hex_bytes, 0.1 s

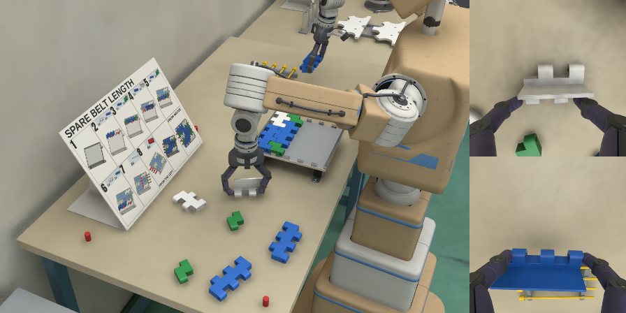R 282 855 1638, -11 99 6, -47 0 -88, 92, tips 0 -55 146, 0 54 147. L 29 946 1072, 1 100 0, 100 -1 8, 69, tips 0 43 146, 0 -42 146. Base. Camera 1830, 0 61 79, 100 0 0

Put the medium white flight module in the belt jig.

80080080080080080064080080080080080080080180281B800800800729800800800800800800800800800
